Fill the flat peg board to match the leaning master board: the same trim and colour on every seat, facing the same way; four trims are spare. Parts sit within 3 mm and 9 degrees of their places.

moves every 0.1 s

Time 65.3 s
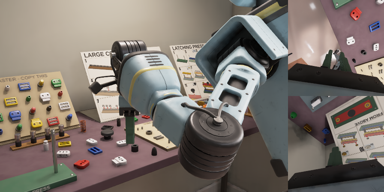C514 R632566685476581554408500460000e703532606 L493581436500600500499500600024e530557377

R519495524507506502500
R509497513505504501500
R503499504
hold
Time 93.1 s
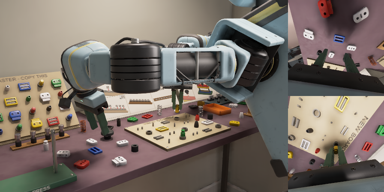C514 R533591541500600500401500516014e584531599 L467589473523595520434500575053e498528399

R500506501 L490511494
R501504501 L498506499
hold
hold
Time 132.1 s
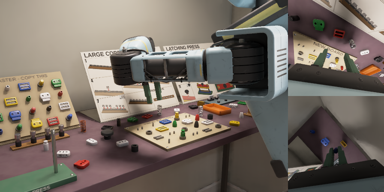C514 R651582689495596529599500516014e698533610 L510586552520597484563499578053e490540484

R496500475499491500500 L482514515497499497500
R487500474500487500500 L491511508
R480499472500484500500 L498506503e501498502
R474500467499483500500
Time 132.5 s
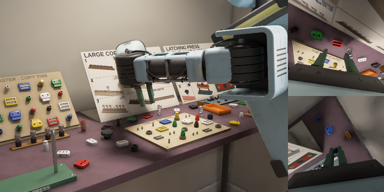C514 R646582677490596528594500534014e704533605 L505590556523595482562500579053e492541489

R470501462499482500500e506504494
R468501460500481500500e504505496 Le500502500
R467500460500482500500 L500500500
R467499459499482501500
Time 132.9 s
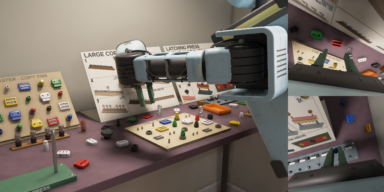C514 R632582659483596525581499558014e706535603 L505590556523596482562500579053e492541489

R469501459499482500500
R469498461500482500500
R469498461499481500500
R468498461499481500500
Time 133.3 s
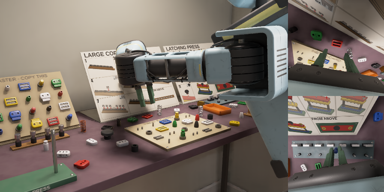C514 R619582641478596518562500579014e704534605 L505590556523596482562500579053e492541489

R468499461500482500500
R469501460500482500500
R469501461499482501500
R470500462499482501500
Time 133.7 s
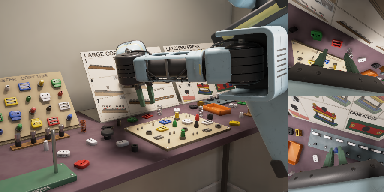C514 R605582624473596511538500593014e697533611 L505590556523596482562500579053e492541489

R470499461500482500500
R470499461500482500500e469494520
R469499462499482500500e466491519 Le500498500
R470499463499481500500
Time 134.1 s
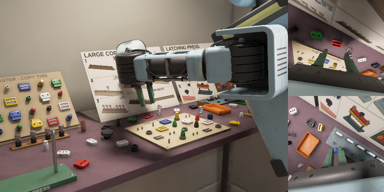C514 R592581606471596503511500599014e683530619 L505590556523596482562500579053e492541489

R472499461500481500500
R473499459500482500500
R474500457500482500500
R475501455500482500500e451493511
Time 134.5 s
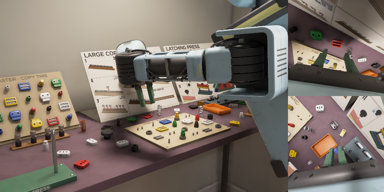C514 R580581588472596495482500598014e664528626 L505590556523596482562500579053e492541489

R477502454499482501500e450493506
R479501455499482501500e451494503
R481500455500482500500
R485500454500482500500
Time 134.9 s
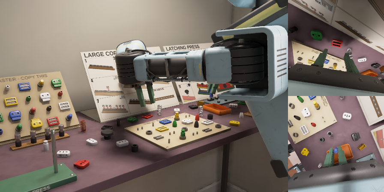C514 R572582570474596489459500591014e641525627 L505590556523596482562500579053e492541489

R489500453500482500500
R494501451499482500500
R497501450499482500500e452495486
R499501450500481500500
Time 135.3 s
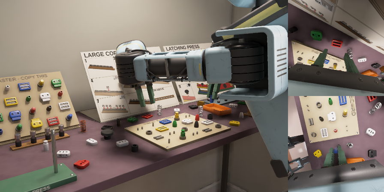C514 R568582546479596481433500574014e619524623 L505590556523596482562500579053e492541489

R499501451500481500500
R500503451499482500500
R501505452499483500500
R502513463500485500500
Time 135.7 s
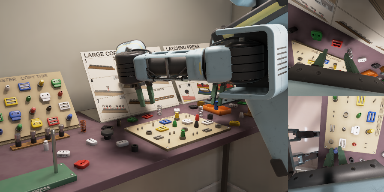C514 R568583524485596476415500553014e598525612 L505591556523596482562500579053e492541489

R502519477500488500500
R501517490
R501512497499498501500
R501508500e500502500
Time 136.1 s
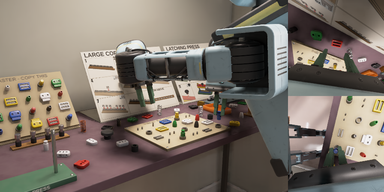C514 R569590518488596474410500543014e592530607 L505590556523596482562500579053e492540489

R500505500500500500500
hold
hold
hold
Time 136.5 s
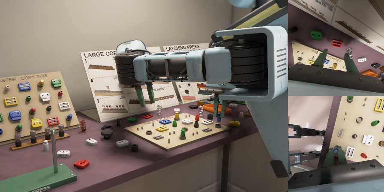C514 R569592518488596474410500543014e592530607 L505590556523596482562500579053e492541489

R499504500500501500500 L501514500
R499507499500502500500 L502526499
R499507499 L501527499
R499506499 L499519500
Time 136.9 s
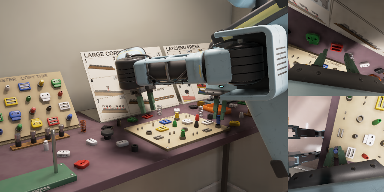C514 R568594518487596474410500544014e591531607 L506599556523596482562500579053e492545488

R500506500 L499513499
R500506500 L499508499
R500505500 L500505499
R500507500 L500503499
